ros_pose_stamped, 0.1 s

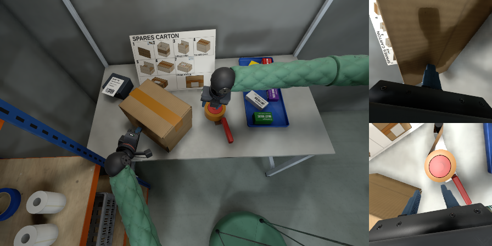R 737 -132 149, 18 4 -98, -63 -76 -15, 52. L 813 197 134, 67 -53 -52, -20 55 -81, 0. Base. Camera 414 157 845, 40 -19 -90, -52 -85 -6
right_pose: {position: {x: 0.7374, y: -0.1319, z: 0.1494}, orientation: {x: -0.935, y: 0.341, z: -0.079, w: 0.052}}
right_gripper: {position: 0.0518}
left_pose: {position: {x: 0.8131, y: 0.1968, z: 0.1338}, orientation: {x: -0.253, y: 0.835, z: -0.402, w: 0.278}}
left_gripper: {position: 0.0000}
base: {forward: 0.0000, left: 0.0000, turn_left: 0.000}

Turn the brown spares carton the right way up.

right_pose: {position: {x: 0.7608, y: -0.1210, z: 0.1578}, orientation: {x: -0.922, y: 0.379, z: -0.023, w: 0.079}}
left_pose: {position: {x: 0.8132, y: 0.1969, z: 0.1336}, orientation: {x: -0.253, y: 0.835, z: -0.402, w: 0.278}}
